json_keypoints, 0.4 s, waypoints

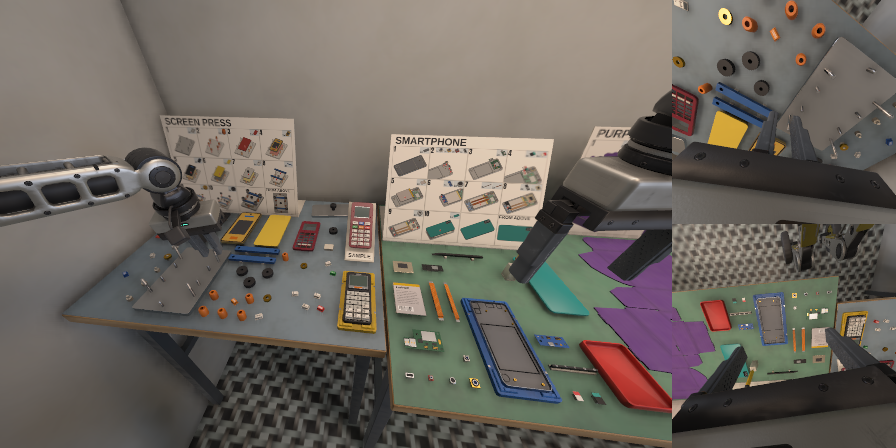R 289 -277 250, 0 0 -100, 0 100 0, 110. L 509 271 86, 15 -5 -99, -16 98 -7, 19. Base. Camera 127 -3 442, 80 -3 -60, -3 -100 0
{"right": {"points": [289.1, -277.0, 370.2, 289.1, -341.9, 250.1, 289.0, -211.9, 250.2]}, "left": {"points": [491.3, 276.8, 204.7, 506.3, 290.2, 84.8, 512.5, 251.6, 87.7]}, "base": [0.0, 0.0, 0.000]}

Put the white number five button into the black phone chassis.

{"right": {"points": [289.0, -277.0, 370.0, 289.0, -341.9, 250.0, 288.9, -211.9, 250.1]}, "left": {"points": [536.5, 419.2, 202.6, 556.1, 444.0, 85.2, 568.2, 406.7, 85.8]}, "base": [0.0, -0.1, 0.000]}
